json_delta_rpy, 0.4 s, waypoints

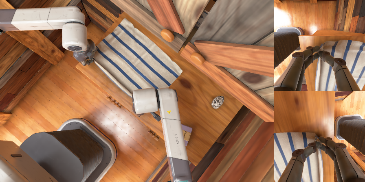R 547 -155 43, 0 0 -100, -100 5 0, 0, tips 0 -6 147, 12 6 148, -12 6 148. L 564 146 48, 1 0 -100, 100 -6 1, 0, tips 0 5 147, 12 -7 148, -12 -7 148. Camera 484 -179 997, 10 9 -99, 64 -77 0

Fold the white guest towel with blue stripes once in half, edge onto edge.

{"right": {"position": {"x": 8.7, "y": -2.1, "z": 29.4}, "rotation": {"roll": 0.0, "pitch": -3.1, "yaw": 2.0}, "thumb": {"thumb_x": 0.0, "thumb_y": 14.8, "thumb_z": -6.9}, "index": {"index_x": 0.0, "index_y": -11.5, "index_z": -4.9}, "middle": {"middle_x": 0.0, "middle_y": -12.2, "middle_z": -5.1}}, "left": {"position": {"x": -2.7, "y": -3.9, "z": 25.5}, "rotation": {"roll": 0.0, "pitch": -3.1, "yaw": 2.0}, "thumb": {"thumb_x": 0.0, "thumb_y": -15.8, "thumb_z": -8.0}, "index": {"index_x": 0.0, "index_y": 11.9, "index_z": -5.1}, "middle": {"middle_x": 0.0, "middle_y": 12.8, "middle_z": -5.3}}}
